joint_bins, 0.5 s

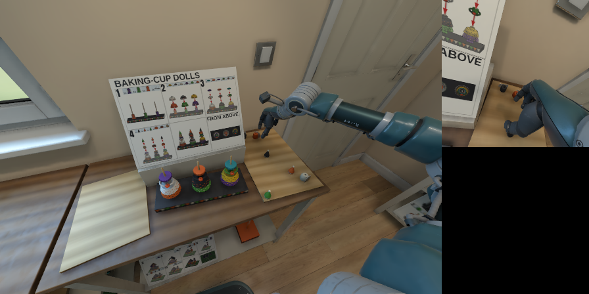R joints 113 73 -110 104 -103 56 -126, 573 -314 906, 5 23 -97, 97 -24 -1, 30, tips 15 15 125, 15 76 125, 6 44 74, -10 40 66, -21 39 60. Torso joints 555. Base. Head -14 43. Camera 132 -26 1281, 71 -18 -69, -25 -97 0

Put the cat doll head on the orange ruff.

88 80 142 36 203 94 16 68 128 130 128 128 128 128 128 128 129 128 128 129 128 129 128 128 128 128 128 128 128
